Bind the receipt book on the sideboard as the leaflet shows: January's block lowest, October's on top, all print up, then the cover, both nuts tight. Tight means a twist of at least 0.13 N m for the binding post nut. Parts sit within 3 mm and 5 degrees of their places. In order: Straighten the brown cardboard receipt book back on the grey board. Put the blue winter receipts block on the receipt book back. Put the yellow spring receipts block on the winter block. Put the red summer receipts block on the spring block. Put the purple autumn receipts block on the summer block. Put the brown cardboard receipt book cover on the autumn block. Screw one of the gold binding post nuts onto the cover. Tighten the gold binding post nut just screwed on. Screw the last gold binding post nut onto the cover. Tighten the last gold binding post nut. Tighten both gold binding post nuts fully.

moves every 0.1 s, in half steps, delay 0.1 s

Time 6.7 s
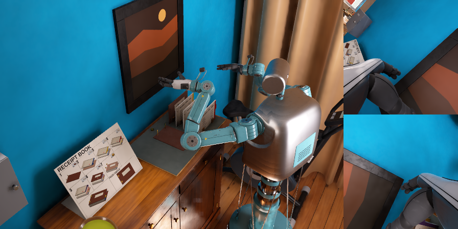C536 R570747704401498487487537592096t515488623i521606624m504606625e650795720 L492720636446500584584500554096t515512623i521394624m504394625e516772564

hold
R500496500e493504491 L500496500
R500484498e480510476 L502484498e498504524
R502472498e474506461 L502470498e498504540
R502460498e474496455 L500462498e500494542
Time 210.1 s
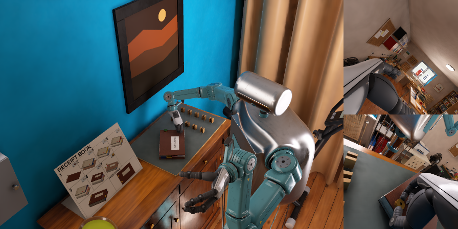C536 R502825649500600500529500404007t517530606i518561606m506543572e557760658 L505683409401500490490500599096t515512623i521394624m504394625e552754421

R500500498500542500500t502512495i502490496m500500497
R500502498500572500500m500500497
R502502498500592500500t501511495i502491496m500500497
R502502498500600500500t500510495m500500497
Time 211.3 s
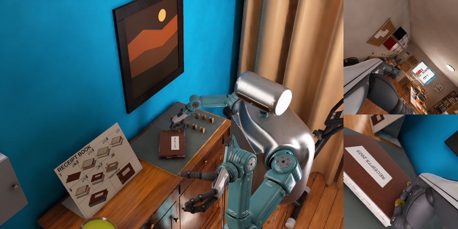C536 R502825650501600500400501509007t517532606i518563607m506545563e598776649 L505683409401500490490500599096t515512623i521394624m504394625e552754421

R502502496502604502500
R502502496500604500500
R502502496500604500500
R500502496500604500500
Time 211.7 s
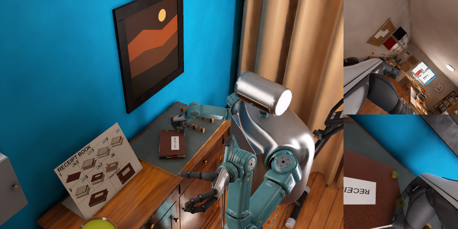C536 R503825650499600500434500575007t518532606i518563607m506545563e591793633 L505683409401500490490500599096t515512623i521394624m504394625e552754421

R500500496500582498500
R500500496500542498500
hold
Rt500505498i501492496
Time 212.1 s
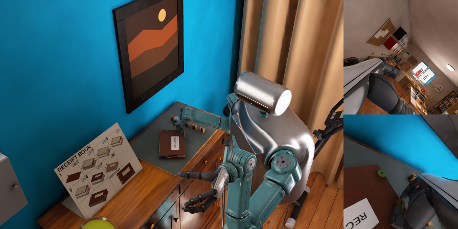C536 R503825649500600500465500594007t518532606i518563607m506545563e582799627 L505683409401500490490500599096t515512623i521394624m504394625e552754421

hold
R500500498500498500500t500502499i501496498
R500500498500494500500t501500500i500499500
R500502498500482500500t500499500i500501500
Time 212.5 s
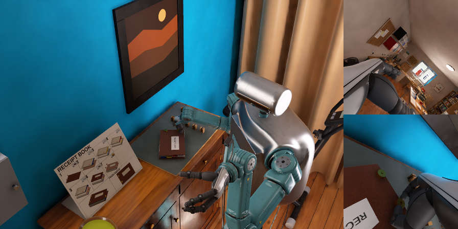C536 R503825649500600500464500593007t518532606i518563608m506545563e582799627 L505683409401500490490500599096t515512623i521394624m504394625e552754421

R498502500500466500500t500498500i500502500e532480525
R498500500500440500500t500497501i500502500
R500500500500412500500t500496502i500503500
R500500502500392500500t499497500
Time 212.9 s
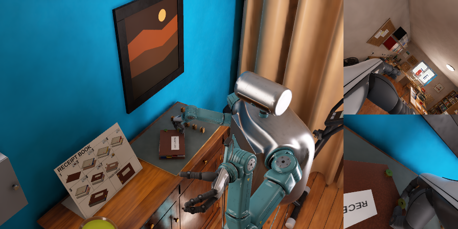C536 R503825649500600500429500570012t518529607i518566608m506545563e592792635 L505683409401500490490500599096t515512623i521394624m504394625e552754421

R500500502500386500500m500499502
R498498502498388500500m500499506
R496498500498392502500m500498507
R496498500498398502500m500499507e474420562
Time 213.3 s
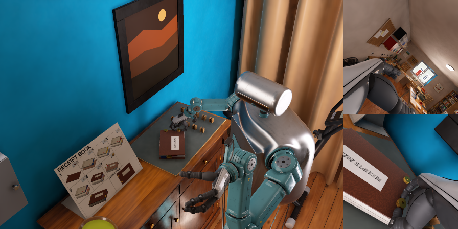C536 R503825649501600500400501496013t517527606i518567608m506543568e598772652 L505683409401500490490500599096t515512623i521394624m504394625e552754421

R498500502498400502500m500500506
R496498502498400502500
R496498500500396500500
R496498498500390500500
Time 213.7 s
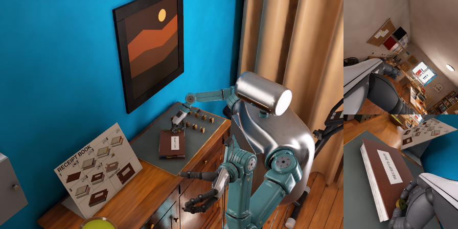C536 R502825649501600501429501430013t517527606i518567608m506543574e586763659 L505683409401500490490500599096t515512623i521394624m504394625e552754421

R498500498498386500500
R498500498498386500500m500500501
R500498498500394500500
R502496500500402500500
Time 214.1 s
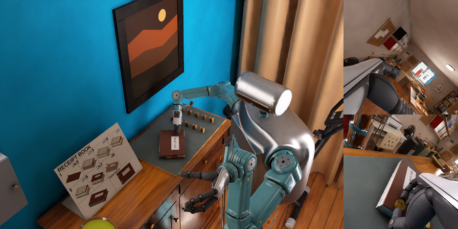C536 R502825648500600500502500400014t517527606i518567608m506543574e564758661 L505683409401500490490500599096t515512623i521394624m504394625e552754421

R502498500500428500500
R500498500502466500500
hold
hold
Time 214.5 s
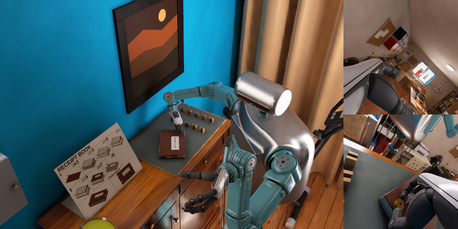C536 R502825649500600500534500406014t517527606i518567608m506543574e556758659 L505683409401500490490500599096t515512623i521394624m504394625e552754421

Ri500499500
Rt500505500i500495500
R500502500
Ri500495500
R502502498500502500500t500500499i500499499m500500499
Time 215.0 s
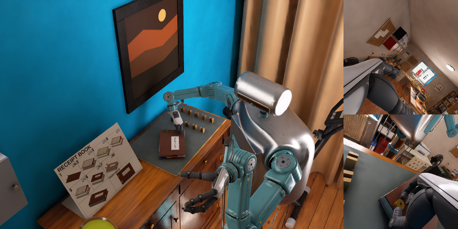C536 R502825649500600500533500406009t517529606i518563608m506543574e556759659 L505683409401500490490500599096t515512623i521394624m504394625e552754421

R500500498500504500500t501505498i501496497m500500497
R500500498500506500500t502510495i502491494
R500500500500514500500t502513495i502490495m500500497
R500500500500526500500i502489495m500500497
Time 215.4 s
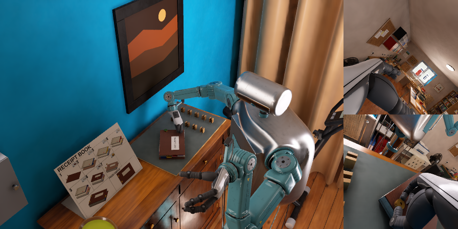C536 R502825649500600500530500405007t517530606i518561606m506543572e557758659 L505683409401500490490500599096t515512623i521394624m504394625e552754421

R502502500500552500500i502489496m500500497
R502502498500576500500t501511495i501491496m500500497
R502504498500590500500t501510495m500500497
R502504500498598500500t501509496i501492497m500500497
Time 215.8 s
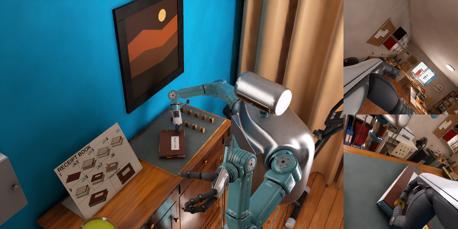C536 R502825649500600501488501401007t517530607i518561607m506543568e570757662 L505683409401500490490500599096t515512623i521394624m504394625e552754421

R502502500498604500500t501508496i501493497m500500497
R504502500500604500500i501494497m500500497
R504502500500604500500t501507496i501494497e589528477
R504502498500604500500t501506497m500501498e578554460
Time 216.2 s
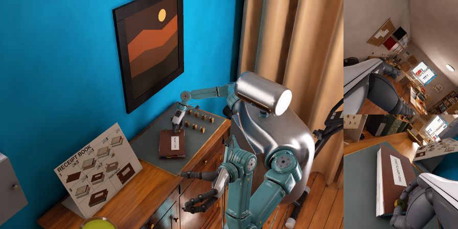C536 R502825649500600500424500435007t517531606i518562607m507543565e589763659 L505683409401500490490500599096t515512623i521394624m504394625e552754421

R502502498500604500500e563566450
R502502498500602500500
R502502498500602500500m500501499e522576438
R502502498500604502500
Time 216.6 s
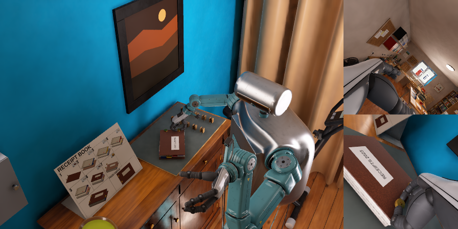C536 R502825650501600500400501503007t517532606i518562607m506544563e598777648 L505683409401500490490500599096t515512623i521394624m504394625e552754421

R502502498502606502500
R502502498502604500500
R502502496500604500500
R502500496500602500500
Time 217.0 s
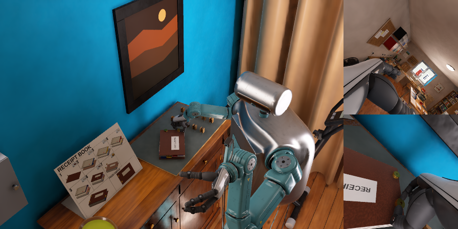C536 R503825650500600500429500571007t518532606i518562607m506545562e590794633 L505683409401500490490500599096t515512623i521394624m504394625e552754421

R502500496500574500500
R500500498500534500500e467512485
R500500498
hold
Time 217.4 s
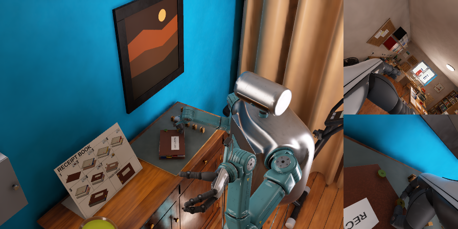C536 R503825649499600500465500594007t517532606i518562608m506545562e582798627 L505683409401500490490500599096t515512623i521394624m504394625e552754421

R500500498500500498500t500504498i501493497
R500500498500498498500t500502499i501497499
R500500498500494500500t500499500i500501500
R500502498500478500500
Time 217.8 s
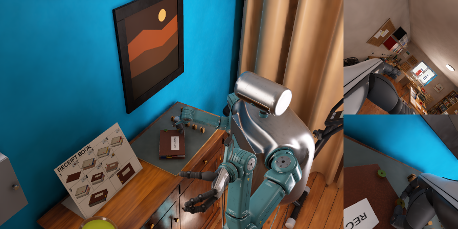C536 R503825649500600500464500593007t518532606i518563608m506545562e582798627 L505683409401500490490500599096t515512623i521394624m504394625e552754421

R500502500500460500500t500498501i500502500
R500500502500434500500t500497500i500502500
R498498502500408500500t500496500i500503500
R498498500500392500500
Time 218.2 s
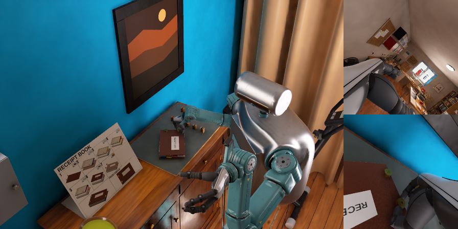C536 R503825649501600500433500574011t517529606i518566608m506545562e593791635 L505683409401500490490500599096t515512623i521394624m504394625e552754421

R498500502498386500500m500499503
R498500502498388502500m500498507
R498498502498394502500m500499508
R498498502498398502500m500499507
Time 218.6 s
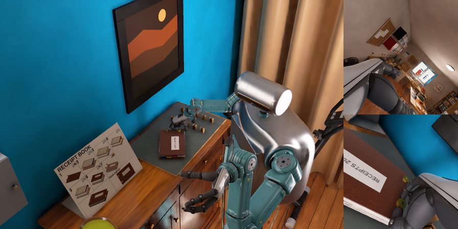C536 R503825649501600500400501502014t518527606i518567608m506543567e598771652 L505683409401500490490500599096t515512623i521394624m504394625e552754421

R496498502498400500500m500500505
R496498502500400502500m500500504
R496498498498394502500
R498500496498388500500
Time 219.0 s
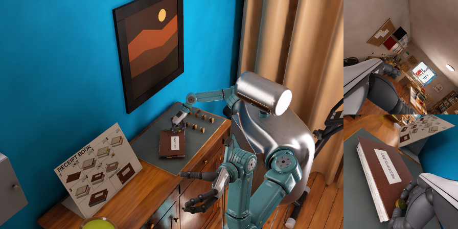C536 R502825649500600501424501434014t518527606i518567608m506543574e585763659 L505683409401500490490500599096t515512623i521394624m504394625e552754421

R498500496500386500500
R498498498500388500500
R498498500500398500500
R500496502500406500500
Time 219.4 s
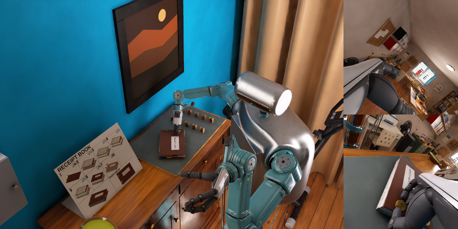C536 R502825648500600500496500400014t518526606i518567608m506543574e563758661 L505683409401500490490500599096t515512623i521394624m504394625e552754421

R502498502500434500500
R500498500
hold
hold
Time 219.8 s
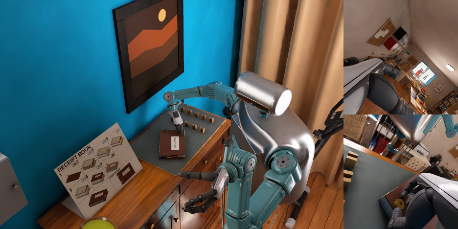C536 R502825649500600500533500406014t518526606i518567608m506543574e556758659 L505683409401500490490500599096t515512623i521394624m504394625e552754421

Rt500501500i500499500
R500502498t500505500i500495500
hold
Rt500503500i500495500
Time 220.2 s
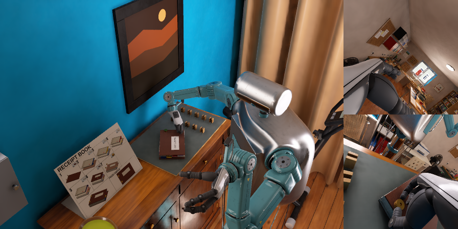C536 R502825648500600500533500406010t517529606i518564608m506543574e556758659 L505683409401500490490500599096t515512623i521394624m504394625e552754421

R500500500500502500500t500501499i500499499
R500500498500506500500t500505498i501496497m500500498
R500500498500516500500t501510496i502492495m500500497
R500500500500526500500t501511495i502491495m500500497
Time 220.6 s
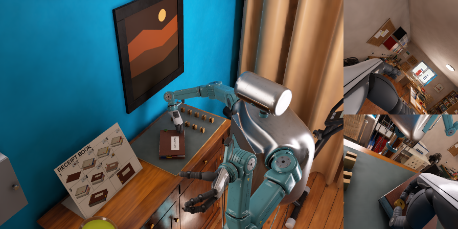C536 R502825649500600500528500404008t517530606i518561606m507543573e557758659 L505683409401500490490500599096t515512623i521394624m504394625e552754421

R500502500500550500500t502513495i502490496m500500497
R502502498500572500500t501512495m500500497
R502502498500588500500t501511495i501491496m500500497
R502502500500598498500m500500497
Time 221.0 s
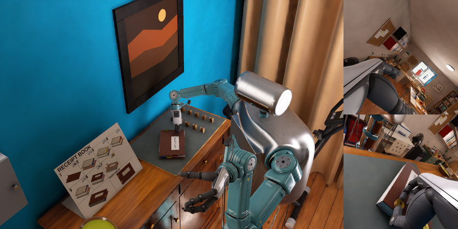C536 R502825649500600500481500402007t517530607i519561607m507543569e569757662 L505683409401500490490500599096t515512623i521394624m504394625e552754421

R504502500500602500500t501510495i500492496m500500497
R504502500500604500500t501509496i501493497m500500497
R504502498500604500500t501508496m500500497e591530477
R504502498500602500500i501493497m500500497e580556460
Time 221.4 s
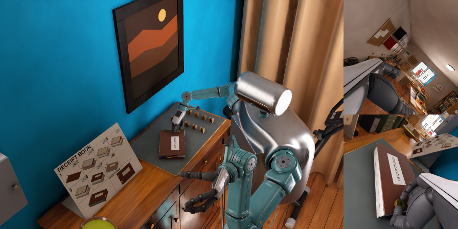C536 R502825649501600500419501441007t517531606i518562607m507544565e588762659 L505683409401500490490500599096t515512623i521394624m504394625e552754421

R504502498500602502500t501507497i501493497m500501498e565566450
R504502498500604502500t501506497
R502502498500604500500i501493497m500501499e526576438
R502502498500604500500
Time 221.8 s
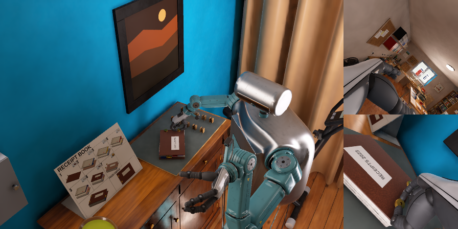C536 R502825650501600500401501511007t517532606i518562608m507544563e598776648 L505683409401500490490500599096t515512623i521394624m504394625e552754421

R502502498500604500500t501505498
R502502496500604500500
R502502496500604500500
R502502496500604500500
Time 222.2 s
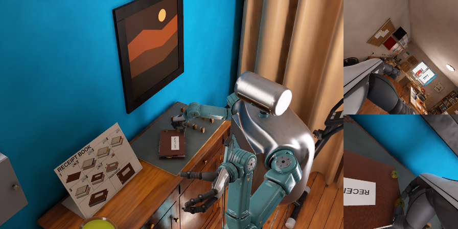C536 R503825650500600500435500576007t517532606i518562608m507545563e591793634 L505683409401500490490500599096t515512623i521394624m504394625e552754421

R502502496500578500500
R500500496502538500500
hold
hold
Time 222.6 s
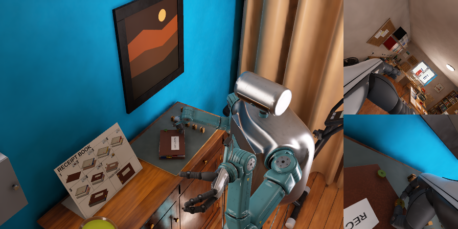C536 R503825649499600500466500594007t517532606i518562608m507545563e582799627 L505683409401500490490500599096t515512623i521394624m504394625e552754421

hold
R500502498500496498500t500502499i500497498
R500502498498490500500t500499500i500499500
R500502498498474500500i500501500
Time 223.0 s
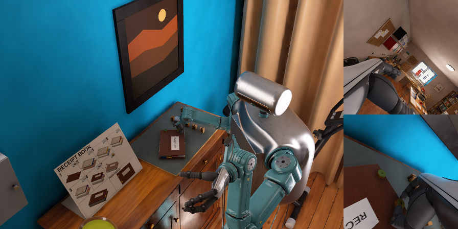C536 R503825649500600500463500593007t517531606i518563608m507545563e583798627 L505683409401500490490500599096t515512623i521394624m504394625e552754421

R500500500500454500500t500498500i500502500
R500500500500424500500t500497500i500502500e561456552
R500500502500400500500t500496500i500503500
R498498502500388500500
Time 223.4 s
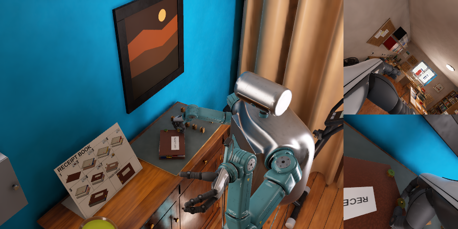C536 R503825649501600500422501562012t517528606i518566608m507545563e594790637 L505683409401500490490500599096t515512623i521394624m504394625e552754421

R498498500500388502500
R498498500498390502500m500499505
R498500502498394500500m500498507
R496498502498398500500m500499509e460430554
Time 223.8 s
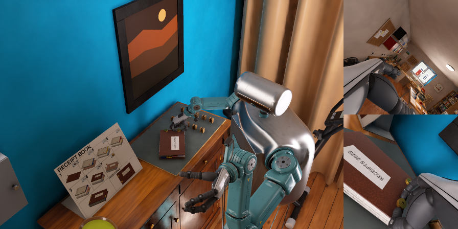C536 R503825649501600500401501487014t518527606i518567608m507543567e597769654 L505683409401500490490500599096t515512623i521394624m504394625e552754421

R496498502498402502500
R496498500498398502500m500501504
R496500498498392502500m500500503
R496500498498388500500
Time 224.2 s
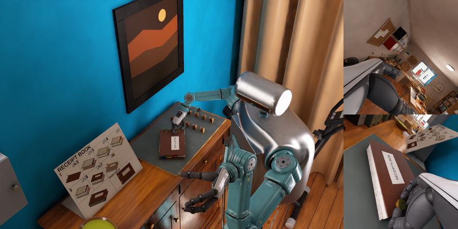C536 R502825649500600500436500423014t518527606i518567608m507544573e583763659 L505683409401500490490500599096t515512623i521394624m504394625e552754421

R498500498500386500500
R500498498500390500500
R500496500500400500500
R500496500500414500500
